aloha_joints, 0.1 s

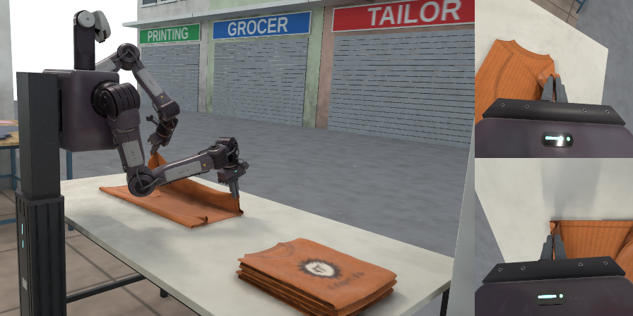R joints 15 -9 25 102 -43 -100 -76, 536 -285 85, 28 2 -96, -96 -7 -28, 4. L joints 125 -3 -146 100 -74 22 99, 479 226 190, 6 65 -75, 93 23 28, 4. Torso joints 749. Base. Camera -579 -1485 524, 67 72 -18, 74 -67 5
[2.187, -0.045, -2.544, 1.744, -1.299, 0.384, 1.731, 0.04, 0.270, -0.154, 0.433, 1.772, -0.758, -1.741, -1.328, 0.03, 0.749, 0.000, 0.000, 0.000]

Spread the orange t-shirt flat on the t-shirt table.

[2.160, -0.041, -2.555, 1.653, -1.313, 0.366, 1.598, 0.05, 0.326, -0.132, 0.413, 1.699, -0.737, -1.780, -1.318, 0.00, 0.751, 0.000, 0.000, 0.000]
